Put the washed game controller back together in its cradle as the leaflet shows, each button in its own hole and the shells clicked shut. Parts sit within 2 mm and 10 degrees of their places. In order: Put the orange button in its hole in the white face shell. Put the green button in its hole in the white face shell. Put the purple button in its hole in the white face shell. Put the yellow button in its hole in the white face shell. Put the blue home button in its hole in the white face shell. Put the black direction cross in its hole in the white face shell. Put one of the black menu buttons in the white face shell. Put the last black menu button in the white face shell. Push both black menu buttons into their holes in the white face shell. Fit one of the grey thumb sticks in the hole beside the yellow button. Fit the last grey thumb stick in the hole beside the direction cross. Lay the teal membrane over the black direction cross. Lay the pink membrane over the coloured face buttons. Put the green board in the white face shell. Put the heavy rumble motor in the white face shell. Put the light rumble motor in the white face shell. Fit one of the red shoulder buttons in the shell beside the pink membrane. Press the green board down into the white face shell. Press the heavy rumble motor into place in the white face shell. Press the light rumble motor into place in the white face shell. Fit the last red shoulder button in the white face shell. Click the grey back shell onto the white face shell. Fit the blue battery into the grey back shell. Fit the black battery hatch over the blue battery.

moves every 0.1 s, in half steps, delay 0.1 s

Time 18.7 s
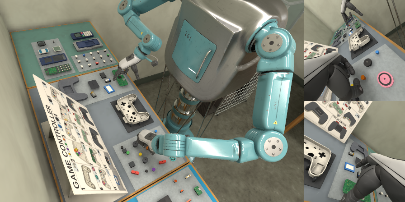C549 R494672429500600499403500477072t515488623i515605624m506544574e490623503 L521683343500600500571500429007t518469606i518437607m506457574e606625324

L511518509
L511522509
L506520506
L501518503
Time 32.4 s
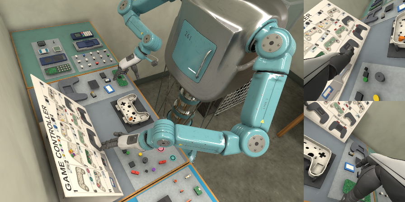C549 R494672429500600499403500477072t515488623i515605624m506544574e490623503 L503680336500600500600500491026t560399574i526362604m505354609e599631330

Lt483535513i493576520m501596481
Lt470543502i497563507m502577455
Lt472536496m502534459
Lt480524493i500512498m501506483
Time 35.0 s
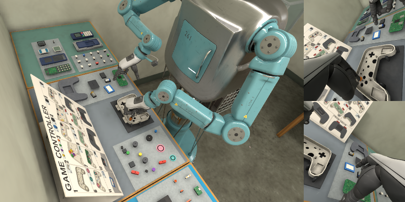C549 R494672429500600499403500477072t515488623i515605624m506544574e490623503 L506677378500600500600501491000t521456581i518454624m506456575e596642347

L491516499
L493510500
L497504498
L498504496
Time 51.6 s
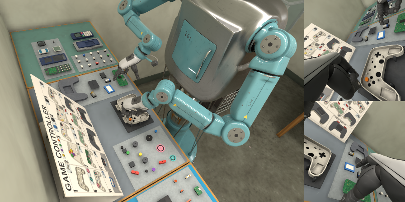C549 R494672429500600499403500477072t515488623i515605624m506544574e490623503 L504673374500600500600501491002t519462606i515433629m506456575e594640345

Lt498530501i501479495
Lt499513497
hold
hold
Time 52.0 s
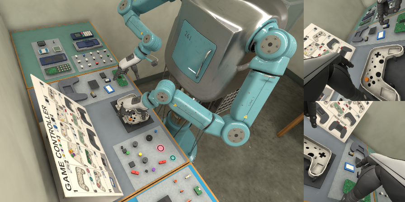C549 R494672429500600499403500477072t515488623i515605624m506544574e490623503 L504673374500600500600501491067t516509624i516399625m506456575e594640345

L499502486t500495501i500501500
L499506467500498500500t500488501i499506500
L498510442500494500500t500485500i499510500
L499512425500492500500t500487495
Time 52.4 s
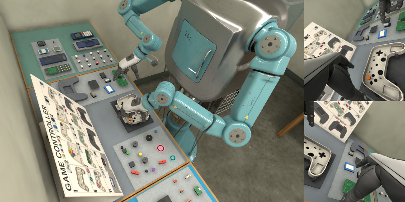C549 R494672429500600499403500477072t515488623i515605624m506544574e490623503 L504674371499600500600501492061t515506624i516404627m506456575e595640343

L500512408500490500500t500488488i500503497
L501512402500488500500t500488484i500505490
L502512405498490499500t501490487i501511482
L500514416498490499500t501488493i501510484
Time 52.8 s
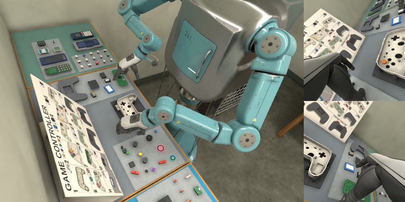C549 R494672429500600499403500477072t515488623i515605624m506544574e490623503 L504676352500600500600500499038t516488613i515413623m506456575e598636337

L498518433500492500500t501490497i501509491
L499522452500494500500t501489499i501510498
L501522472i502512500
L501520491i501507500
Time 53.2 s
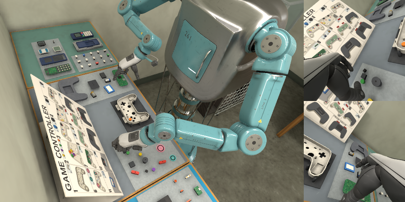C549 R494672429500600499403500477072t515488623i515605624m506544574e490623503 L504680337500600500600500505018t517475606i517427608m506456575e599634333

L500512500t500497500i500505500
Lt500503500i500503500
Lt500501500
Lt500499500
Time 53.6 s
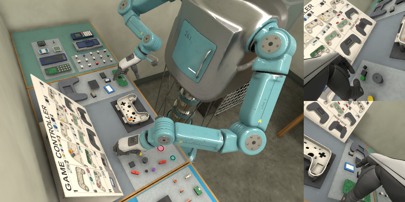C549 R494672429500600499403500477072t515488623i515605624m506544574e490623503 L504683336500600500600500505009t517470606i518435608m506456575e600634334

Lt500500499i500502500m500500499
Lt500500499m500500498
Lt500500501m500500499
Lt500499500i500501499m500500499
Lt500498500m500500499
Lt500499500i500499500m500500501
Lm500500502
hold
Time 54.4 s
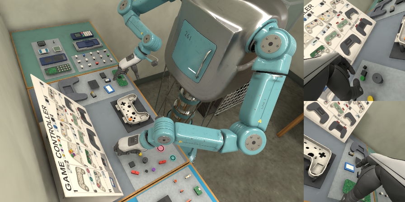C549 R494672429500600499403500477072t515488623i515605624m506544574e490623503 L504683336500600500600500505007t517469606i518437607m506457573e600634334

hold
hold
L502512508
L503524514
L503524511
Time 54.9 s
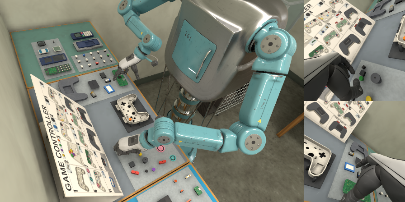C549 R494672429500600499403500477072t515488623i515605624m506544574e490623503 L504685337500600500600500505008t517469606i518437608m506457574e600634334

L502518504
L502514501
L500510500
L499506502
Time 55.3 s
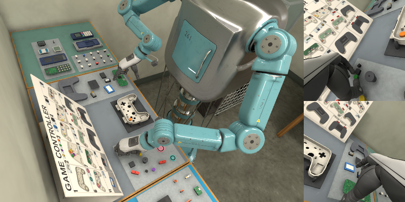C549 R494672429500600499403500477072t515488623i515605624m506544574e490623503 L504688338500600500600500506008t517469606i518437608m506457574e600636336

hold
L500502500
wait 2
Lt500495500i500504500
hold
Li500504501
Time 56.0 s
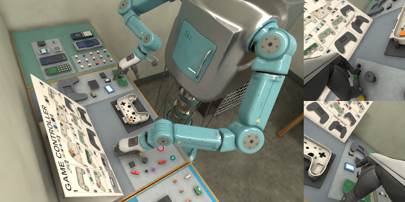C549 R494672429500600499403500477072t515488623i515605624m506544574e490623503 L504689338500600500600500505004t517467606i518439607m506457574e600636336

Li500504501
Lt500501500i500500501
Lt500502499i500500499m500500499
Lm500500498
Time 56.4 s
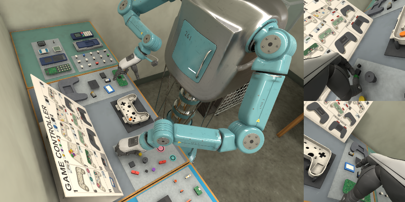C549 R494672429500600499403500477072t515488623i515605624m506544574e490623503 L504688338500600500600500505002t517465606i518441608m506457574e600636336

Lt500499500i500502500m500500497
Li500502500
Lm500500498
L502498501
